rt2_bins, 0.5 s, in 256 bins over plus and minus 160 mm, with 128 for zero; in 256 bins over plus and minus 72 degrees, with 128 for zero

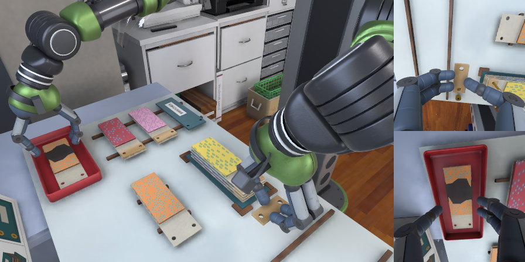R 736 -113 67, 0 1 -100, -100 0 0, 64, tips 0 -40 145, 12 40 146, -12 40 147. L 515 315 100, 0 3 -100, 1 -100 -3, 14, tips 0 16 129, 12 -15 131, -12 -15 131. Base. Camera 749 465 446, -46 -66 -60, -81 59 -3

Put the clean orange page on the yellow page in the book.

0 117 151 132 128 128 128 109 128 124 128 128 132 128 128 131 128 128 128 128 128 128 128 255 128 128 128 128 128 128 128 128 128 128 128 128
